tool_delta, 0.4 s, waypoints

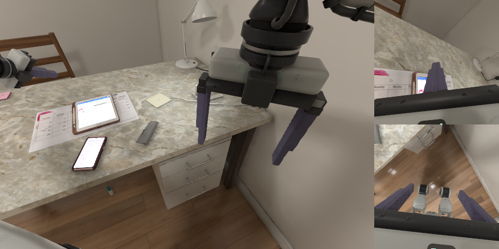R 96 241 204, 0 100 0, 94 0 -35, 128. L -572 318 666, 10 52 85, 66 -67 34, 0. Camera 509, 0 67 74, 100 0 0

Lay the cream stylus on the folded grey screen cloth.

R500500577500500500500 L460449540500500500504
